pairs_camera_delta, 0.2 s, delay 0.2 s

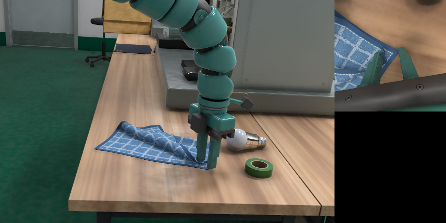R 90 110 905, -7 94 34, 53 33 -78, 30. Camera 421, 7 -94 -34

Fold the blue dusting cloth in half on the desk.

position x=+3 y=-14 z=-9 rotation rx=+0.1 ry=+0.4 rz=-1.2
